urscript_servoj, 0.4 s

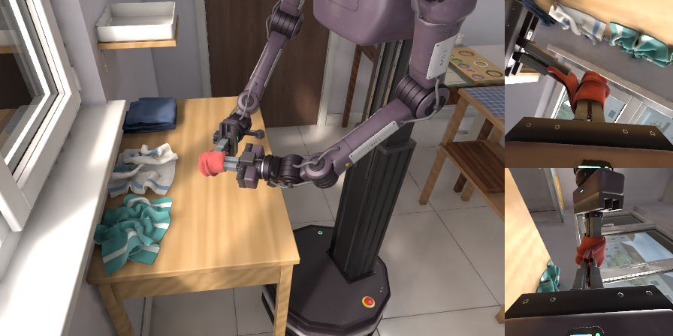R joints -2 28 -45 64 -2 57 -74, 407 -73 928, 59 79 14, -8 -11 99, 4. L joints -21 -9 -1 78 -40 16 172, 430 -14 949, 80 -60 -8, 55 77 -34, 4. Torso joints 944. Base. Camera 633 753 1577, -29 -72 -64, -93 37 0
servoj([-0.0385, 0.4864, -0.7899, 1.1086, -0.0421, 0.9986, -1.2880]) # right
rq_move(246) # right
servoj([-0.3640, -0.1595, -0.0107, 1.3590, -0.6982, 0.2775, 2.9998]) # left
rq_move(247) # left
set_torso([0.944])
set_base([0.000, 0.000, 0.0000])

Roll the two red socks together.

servoj([-0.0154, 0.4585, -0.8031, 1.0362, -0.0407, 1.0457, -1.2962]) # right
rq_move(167) # right
servoj([-0.3641, -0.1593, -0.0088, 1.3603, -0.7015, 0.2812, 3.0045]) # left
rq_move(255) # left
set_base([0.000, 0.000, 0.0001])
